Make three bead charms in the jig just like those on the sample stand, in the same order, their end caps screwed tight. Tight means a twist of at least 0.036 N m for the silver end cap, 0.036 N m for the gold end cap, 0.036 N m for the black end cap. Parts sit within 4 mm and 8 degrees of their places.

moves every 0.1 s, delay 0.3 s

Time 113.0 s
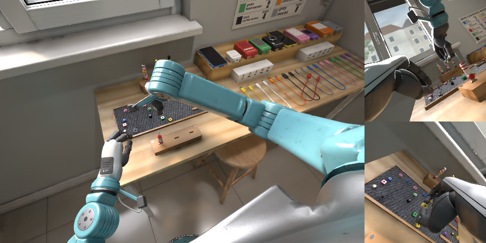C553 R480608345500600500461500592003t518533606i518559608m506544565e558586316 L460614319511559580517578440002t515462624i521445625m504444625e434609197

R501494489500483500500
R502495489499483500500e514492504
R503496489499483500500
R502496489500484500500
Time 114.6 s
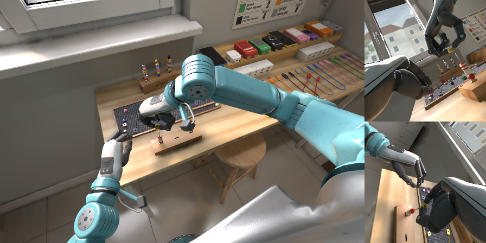C553 R483604324500600501403500526003t518533606i518559608m506544565e575580317 L460614319511559580517578440002t515462624i521445625m504444625e434609197

hold
hold
R500500501503500496500
R500501502504500493500
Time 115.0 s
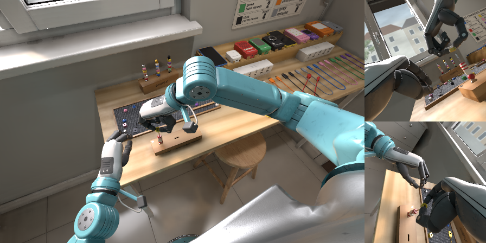C553 R484605322500600500403500522003t518533606i518559608m506544565e575580317 L460614319511559580517578440002t515462624i521445625m504444625e434609197

R500502502503500495500
R501504501
R501505500
R500506500
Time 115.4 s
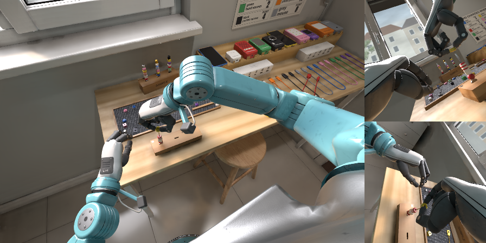C553 R484605322504600502403503522004t518533606i518559607m506544564e573579318 L460614319511559580517578440002t515462624i521445625m504444625e434609197

R500506500
R501505500
R501503500
hold
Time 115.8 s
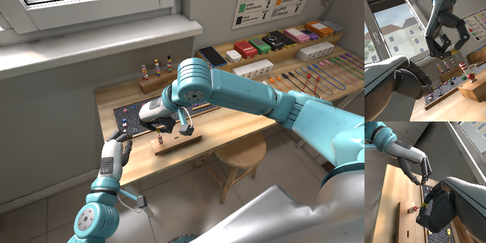C553 R484607323506600504403505523004t518533606i518559607m506545564e573580318 L460614319511559580517578440002t515462624i521445625m504444625e434609198

hold
Rt500502499i501497499
Rt500501500i500499500
Rt500499500i500501500
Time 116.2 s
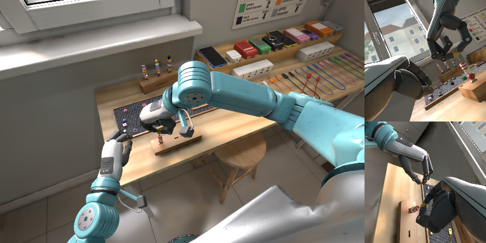C553 R484608323506600504403505523004t518533606i518559607m506545564e574580317 L460614319511559580517578440002t515462624i521445625m504444625e434609197

Rt500498500
Rt500497501i500503500
Rt500496500i499506500m500499503
Rm500499506
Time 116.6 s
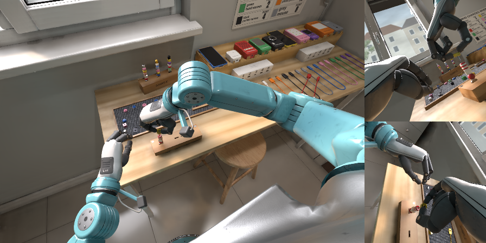C553 R484608323506600504403505523005t518533606i518559608m506545564e574580317 L460614319511559580517578440002t515462624i521445625m504444625e434609197

Rm500499507
Rm500500506
hold
Rm500500502
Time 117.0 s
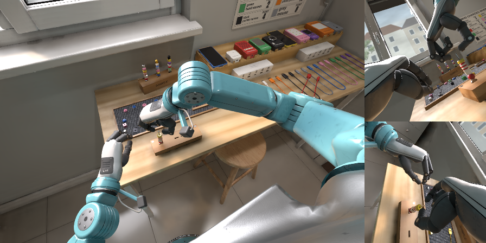C553 R484608323506600504403505523011t518528606i518565608m506543569e574580317 L460614319511559580517578440002t515462624i521445625m504444625e434609197

hold
Rm500500501
hold
R500497500
R500490500
R494488505
R483492514500501500500
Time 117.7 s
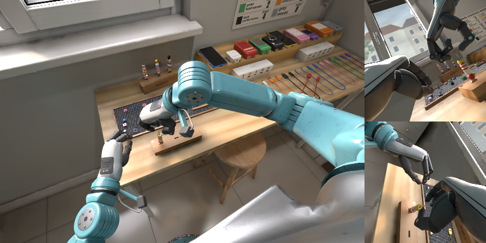C553 R484608323506600504403505523011t518528606i518566608m506543574e574580317 L460614319511559580517578440002t515462624i521445625m504444625e434609197

R474497523500502501500
R471500528499502501500
R470501530499502502500
R470502532500502502500
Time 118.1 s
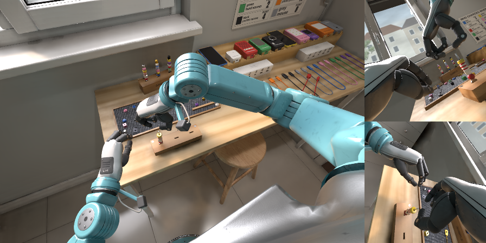C553 R482605324506600504403505523011t518528606i518566608m506543574e570579319 L460614319511559580517578440002t515462624i521445625m504444625e434609198

R469504532500503502500
R469505531500503502500
R470506530500503502500
R471509531500502503500
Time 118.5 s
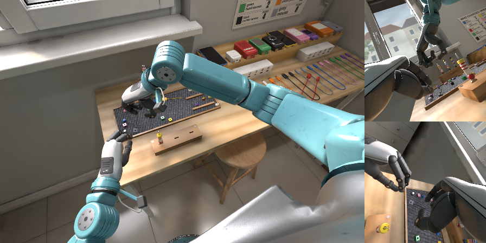C553 R469605337505600502403504526011t518528606i518566608m506543574e558578322 L460614319511559580517578440002t515462624i521445625m504444625e434609197

R473511530500502503500
R475513525500502502500
R479511519
R486508513501501501500
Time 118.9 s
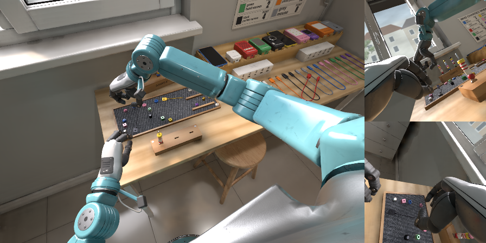C553 R456607350502600501404502529011t518528606i518566608m506543574e545575323 L460614319511559580517578440002t515462624i521445625m504444625e434609197

R493505508501501501500
hold
R499500501
hold
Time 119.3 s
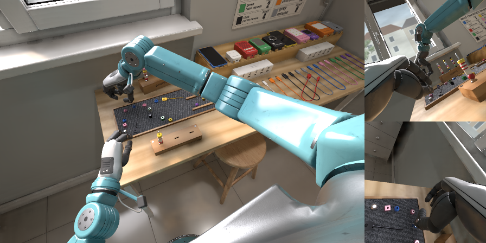C553 R448611358501600500405501531011t518528606i518566608m506543574e534572322 L460614319511559580517578440002t515462624i521445625m504444625e434609198

hold
Rt500499501i500501502
Rt500493509i498509511
Rt500481517i497524517
Rt501469516i498532513
Rt500469508i500525505
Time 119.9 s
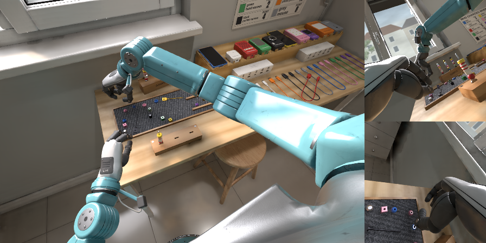C553 R447612359500600501405500532012t518528607i517566608m506543574e534572322 L460614319511559580517578440002t515462624i521445625m504444625e434609197

Rt498480500
Rt497490498i501506499
hold
hold
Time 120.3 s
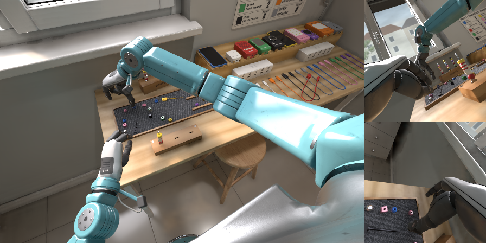C553 R447612359500600501405500532052t518503625i514596625m506543574e534572322 L460614319511559580517578440002t515462624i521445625m504444625e434609197

hold
Rt500506501i500494501
R500501500t500512501i500488501
Rt500515501i500489500
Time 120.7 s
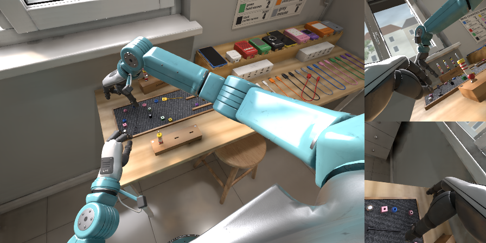C553 R447612359500600501405500532070t516488623i516604624m506543574e534572322 L460614319511559580517578440002t515462624i521445625m504444625e434609197

Rt500513500i500493499
Rt499512500i499493499
Rt499513500i499489500
Rt500513500i500488500
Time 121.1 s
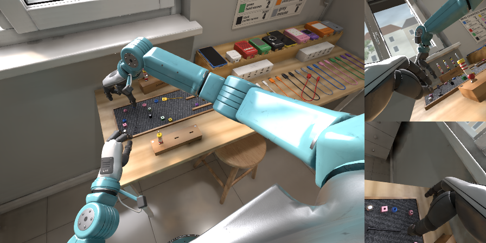C553 R447612359500600501405500532057t516497624i516593627m506543574e534572322 L460614319511559580517578440002t515462624i521445625m504444625e434609197

Rt500511500i500488500
Rt500509500i500488500
Rt500508500i500488500
Rt500509500i500494500
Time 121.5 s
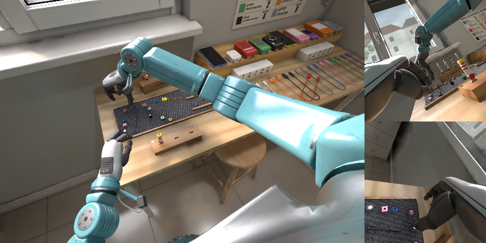C553 R447612359500600501405500532032t515515624i515580626m506543574e534573321 L460614319511559580517578440002t515462624i521445625m504444625e434609197

Rt500503500i500495500
Rt500504500
Rt500502499i500494499
R500501500t500502500i500499500
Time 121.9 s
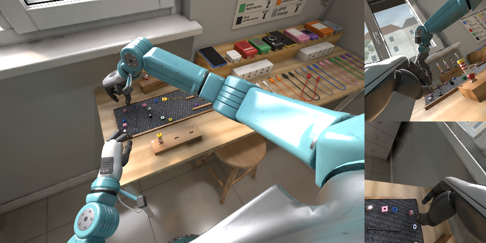C553 R447612359500600501405500532015t515525625i515567626m506543574e534573321 L460614319511559580517578440002t515462624i521445625m504444625e434609197

R500502500
R500504500i500502500
R500505499
R500506499
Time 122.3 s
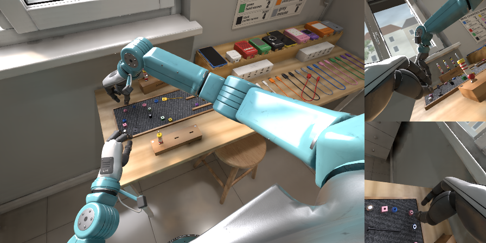C553 R447612359500600501405500532009t515529624i515563625m506543574e534573321 L460614319511559580517578440002t515462624i521445625m504444625e434609197

R500507499
R500508500
R500509500
R501510500
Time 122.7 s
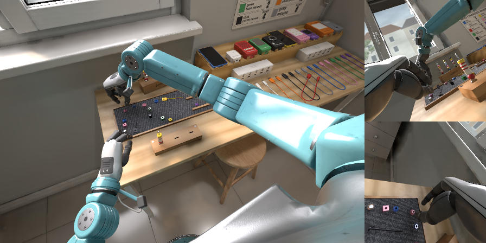C553 R447614359500600501405500532010t515529625i515564625m506543574e534573321 L460614319511559580517578440002t515462624i521445625m504444625e434609197

R501511500
R500510500
R499509500
R499507501
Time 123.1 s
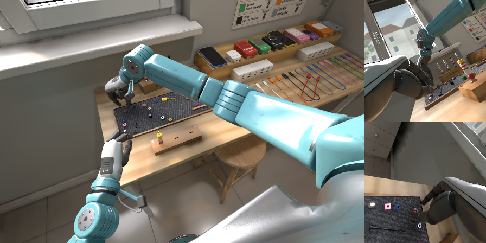C553 R447618359500600501405500532010t515529625i515564625m506543574e534575320 L460614319511559580517578440002t515462624i521445625m504444625e434609197

R500506501
R500504500
R500502500
hold
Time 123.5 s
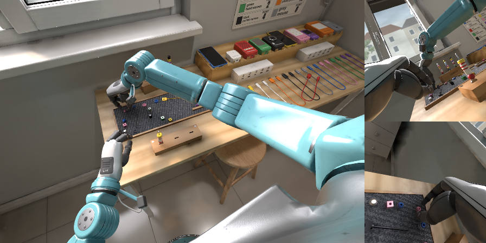C553 R447622359500600501405500532010t515529625i515564625m506543574e533576319 L460614319511559580517578440002t515462624i521445625m504444625e434609197

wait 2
R501501499
R501502498
R501503499
R500503500
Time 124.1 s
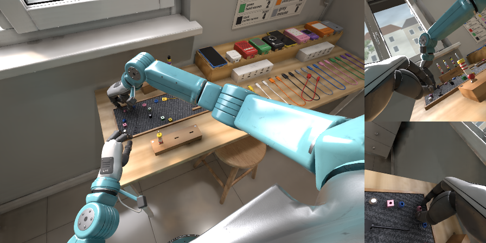C553 R447623359500600501405500532010t515529625i515564625m506543574e533576319 L460614319511559580517578440002t515462624i521445625m504444625e434609197

R500502500
hold
Rt500504500i500498500
Rt500506500i500496500
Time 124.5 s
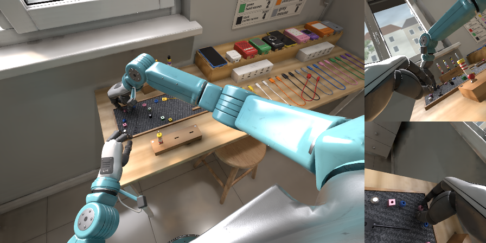C553 R447624359500600501405500532010t515529625i515564625m506543574e533577319 L460614319511559580517578440002t515462624i521445625m504444625e434609197

Ri500496500
Rt500505500i500495500
Rt500505500i501495500
Rt500503499i500498499
Rt501506498i501494498m500500498
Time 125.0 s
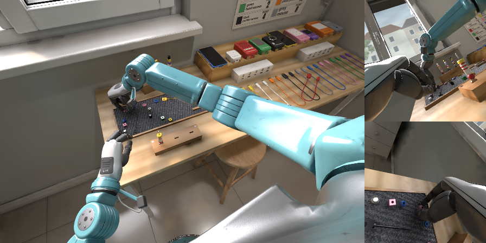C553 R447624359500600501405500532004t515534625i515561625m506543574e533577319 L460614319511559580517578440002t515462624i521445625m504444625e434609197

Rt501508497i501493497m500500497
Rm500500497
Rt500508498i501492498m500500497
R500497500m500500497
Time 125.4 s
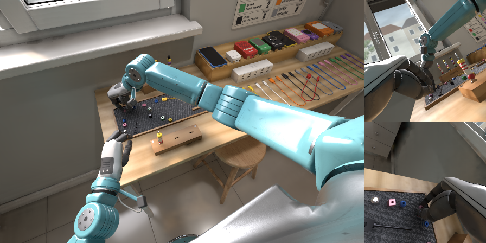C553 R447624359500600501405500532002t515535625i516560625m506543574e533577319 L460614319511559580517578440002t515462624i521445625m504444625e434609198

R500491500t501508498m500500497
R500484499
R502477496m500500497
R507473492500499500500e513494508
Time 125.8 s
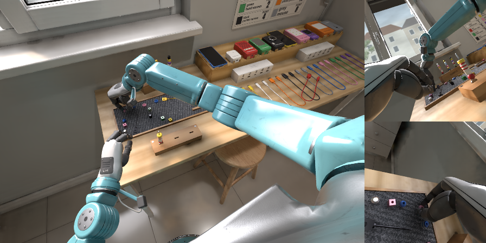C553 R447624359500600501405500532001t515536624i516559625m507544570e533577319 L460614319511559580517578440002t515462624i521445625m504444625e434609198

R513474487499498500500
R518477482499497500500m500500497
R521481479499496500500
R523484477500495500500
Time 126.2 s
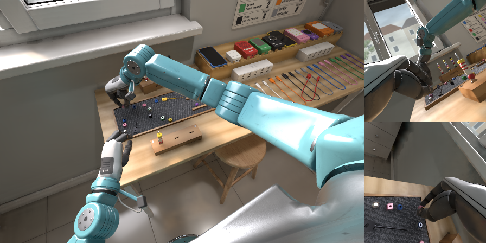C553 R448615357500600501405500531001t515536625i516559626m507544566e536575321 L460614319511559580517578440002t515462624i521445625m504444625e434609197

R524485475499495500500m500501498
R524485474499495500500
R525486475499495499500
R525488476499495499500
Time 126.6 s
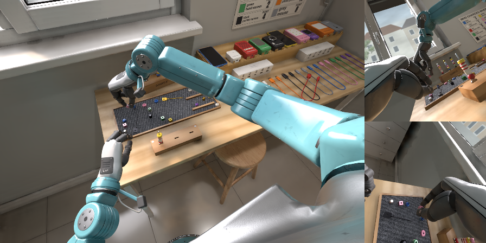C553 R457607349500600501404500526001t515536625i516559626m507544564e547576323 L460614319511559580517578440002t515462624i521445625m504444625e434609197

R525491475499496499500
R525494475499495500500
R526496475499495500500
R525498477499496500500
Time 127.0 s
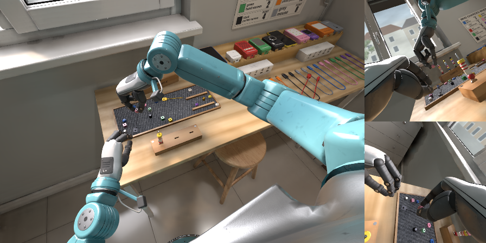C553 R466601340500600501402500520001t515536625i516559626m507545562e557576323 L460614319511559580517578440002t515462624i521445625m504444625e434609197

R523502479499496499500
R518504484
R512504489499498500500
R506503493
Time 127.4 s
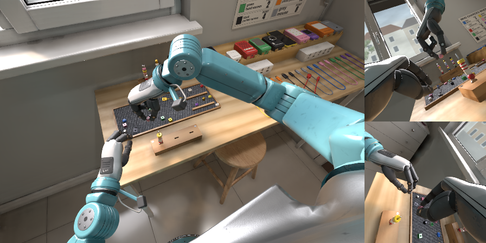C553 R477599328500600500401500514001t515536625i516559626m507545562e568577321 L460614319511559580517578440002t515462624i521445625m504444625e434609197

R503502496
hold
hold
hold
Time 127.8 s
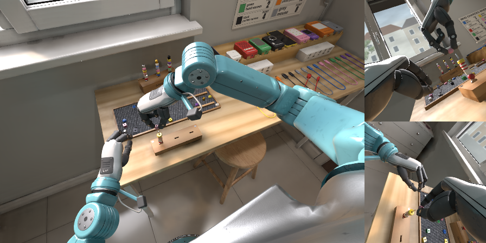C553 R483600323500600499401500510001t515536625i516559625m507545562e574578319 L460614319511559580517578440002t515462624i521445625m504444625e434609197

R501500499
R502501498
R502502498
R501503498
R500504499
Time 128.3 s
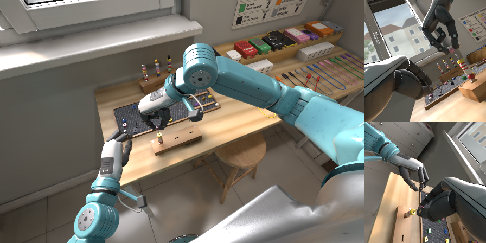C553 R483600323500600499401500510001t515536625i516559625m507545562e575578319 L460614319511559580517578440002t515462624i521445625m504444625e434609197

R500504499
R500505500
R500505500
hold
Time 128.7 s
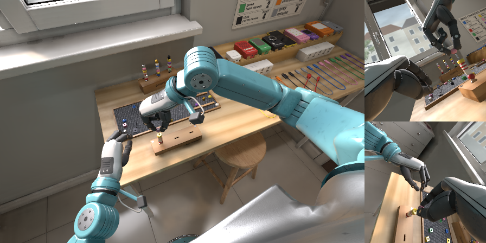C553 R484602322500600499401500510001t515536625i516559625m507545562e575578318 L460614319511559580517578440002t515462624i521445625m504444625e434609197

R501501500
hold
hold
hold
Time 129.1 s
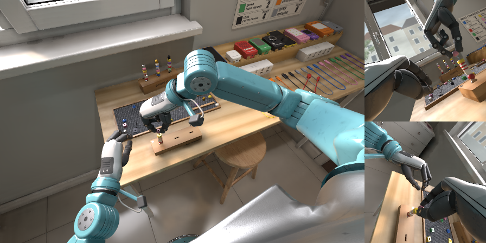C553 R484603322500600499401500510001t515536625i516559625m507545562e576579318 L460614319511559580517578440002t515462624i521445625m504444625e434609197

Rt501504499i501496499
Rt500499500i500499500
Ri500501500
Rt500498500i500502500
Rt500498500i500502500
Rt500498500i499503500
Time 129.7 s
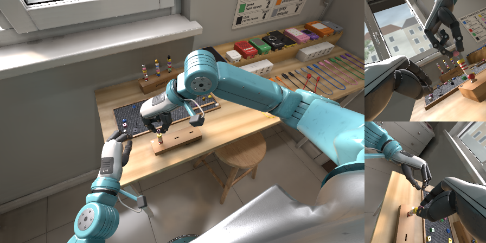C553 R484603322500600499401500510002t515535625i516559626m507545562e576579318 L460614319511559580517578440002t515462624i521445625m504444625e434609197

Rt500496500m500500502
Rt500497500m500499507
Rm500499505
Rm499499507
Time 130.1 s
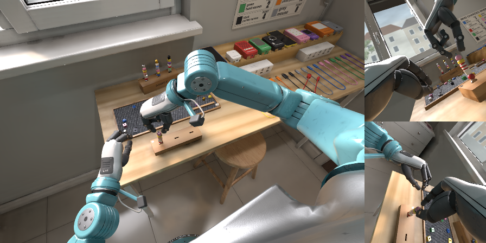C553 R484603322500600499401500510006t515533625i516562626m507545562e576579318 L460614319511559580517578440002t515462624i521445625m504444625e434609197

Rm499500505
Rm500500505
hold
Rm500500502
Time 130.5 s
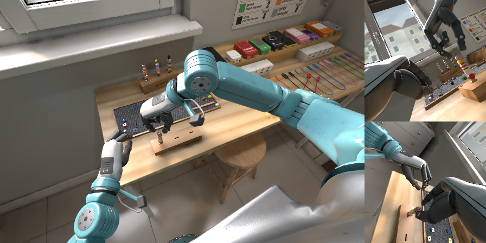C553 R484603322500600499401500510009t515530625i515563626m507544569e576579318 L460614319511559580517578440002t515462624i521445625m504444625e434609197

hold
R499499500t500501500
R499494500
R497489502
R487491507501502500500
R476497512501504500500
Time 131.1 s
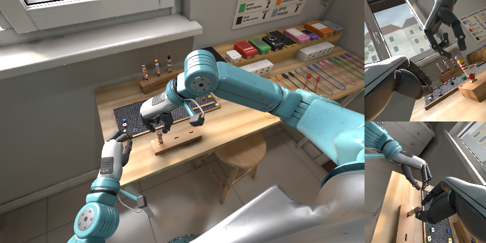C553 R484603322500600499401500510009t515530625i515563626m506543574e576579318 L460614319511559580517578440002t515462624i521445625m504444625e434609197

R467500514500506500500
R464501514500507500500
R463505515500508500500
R465509516501507500500
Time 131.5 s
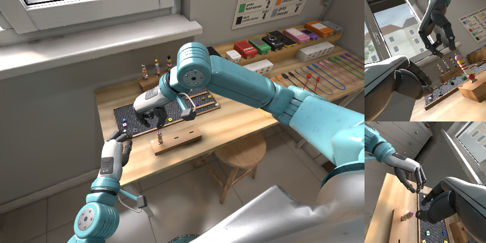C553 R479600324500600500401500513008t515531625i515563626m506543574e570578320 L460614319511559580517578440002t515462624i521445625m504444625e434609198

R466512515501507500500
R467516513501506500500
R474525511501505501500
R482533508501503501500
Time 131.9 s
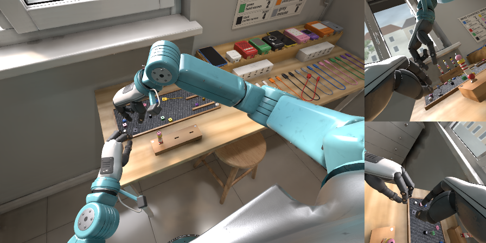C553 R466601330501600499402501522008t515531625i515563626m506543574e555579321 L460614319511559580517578440002t515462624i521445625m504444625e434609198

R491536505
R496533502
R499525500
R500516498
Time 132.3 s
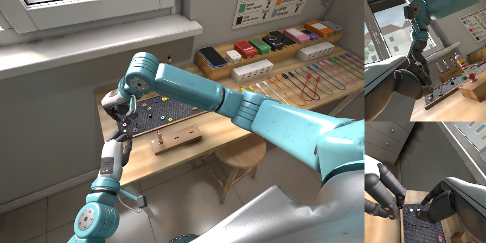C553 R453611335501600500405501530008t515531625i515563626m506543574e545581319 L460614319511559580517578440002t515462624i521445625m504444625e434609198

R500508499
hold
hold
hold
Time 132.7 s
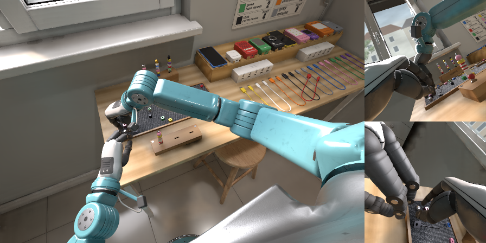C553 R452622336500600500405500530008t515531625i515563626m506543574e545585316 L460614319511559580517578440002t515462624i521445625m504444625e434609197

R500501500
R500502499
R500503499
R500503499
R500503500
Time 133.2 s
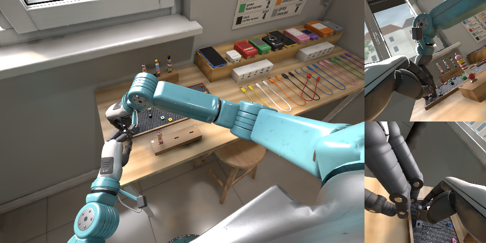C553 R452623336500600500405500530008t515531625i515563626m506543574e545585315 L460614319511559580517578440002t515462624i521445625m504444625e434609197

hold
hold
Rt500504500i500496500
Rt500506500i501494500
Rt500506500i501493500
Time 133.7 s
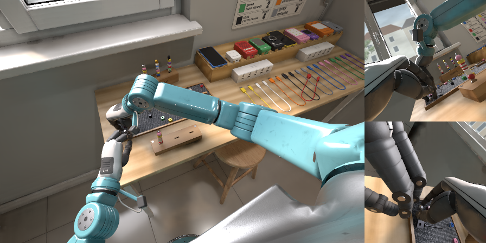C553 R452624335500600501405500530008t515531625i515563626m506543574e545586315 L460614319511559580517578440002t515462624i521445625m504444625e434609198

Rt500506499i501492499
Rt501503499i501495499
Rt501507498i501492497m500500498
Rt501509497i502490496m500500497
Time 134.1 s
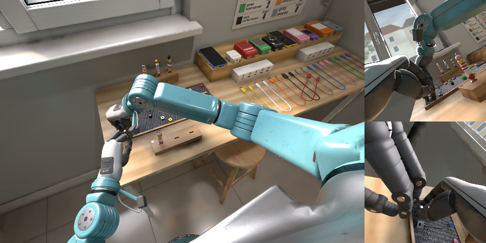C553 R452624335500600501405500530001t515535625i516559627m506543574e545586315 L460614319511559580517578440002t515462624i521445625m504444625e434609198

Rm500500497
R501499500t501510497m500500497
R500497500m500500497
R499493500t500508498i501492498m500500497
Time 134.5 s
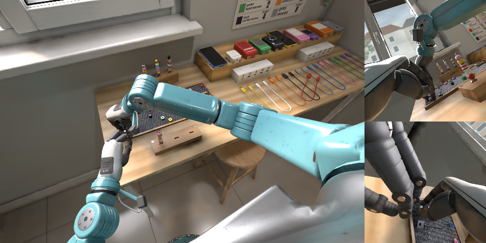C553 R452624335500600500405500530000t515536625i516558626m506544572e545586315 L460614319511559580517578440002t515462624i521445625m504444625e434609198

R498490500t500505499i500494499m500500497
R499490500m500500497
R500491500i501494498m500500499
R500493500
